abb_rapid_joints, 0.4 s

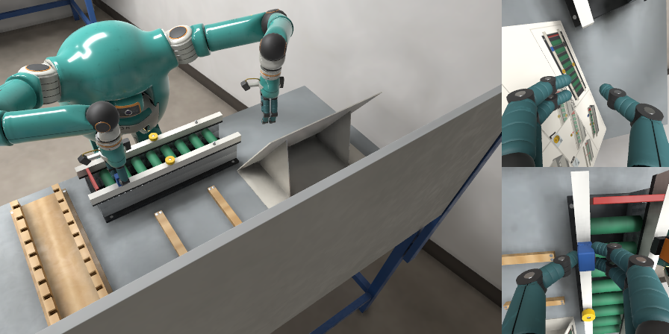R joints 127 69 -79 109 -66 94 68, 448 -149 136, -7 0 -100, -100 -2 7, 14, tips 0 -15 144, 12 16 146, -12 15 146. L joints 116 88 -65 102 -71 106 -159, 475 320 184, 0 0 -100, -92 40 0, 36, tips 0 27 146, 12 -26 146, -12 -26 146. Torso joints 387. Base. Camera 1206 -263 984, -53 39 -75, 55 84 5
T_ROB_R: MoveAbsJ [126.9,68.6,-79.1,108.9,-66.2,93.6,67.8], vmax, fine, tool0;
T_ROB_R: g_MoveTo 13.6;
T_ROB_R: Set_thumb [0.0,-15.2,144.0];
T_ROB_R: Set_index [11.5,15.6,145.8];
T_ROB_R: Set_middle [-11.5,15.4,145.9];
T_ROB_L: MoveAbsJ [116.2,88.3,-64.6,101.7,-71.2,105.6,-159.4], vmax, fine, tool0;
T_ROB_L: g_MoveTo 36.3;
T_ROB_L: Set_thumb [0.0,27.4,145.7];
T_ROB_L: Set_index [11.5,-26.1,146.4];
T_ROB_L: Set_middle [-11.5,-25.9,146.4];
Set_torso [387.5];
Set_base [0.0,0.0,0.0];

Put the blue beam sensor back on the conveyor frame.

T_ROB_R: MoveAbsJ [126.2,68.5,-79.4,109.2,-66.8,92.9,67.9], vmax, fine, tool0;
T_ROB_R: g_MoveTo 0.0;
T_ROB_R: Set_thumb [0.0,9.3,131.3];
T_ROB_R: Set_index [11.5,-4.4,137.6];
T_ROB_R: Set_middle [-11.5,-5.7,136.9];
T_ROB_L: MoveAbsJ [116.1,88.2,-64.6,101.5,-71.2,105.6,-159.5], vmax, fine, tool0;
T_ROB_L: g_MoveTo 36.5;
T_ROB_L: Set_thumb [0.0,27.4,145.8];
T_ROB_L: Set_index [11.5,-26.2,146.4];
T_ROB_L: Set_middle [-11.5,-27.0,146.3];
Set_base [-0.2,0.0,0.0];
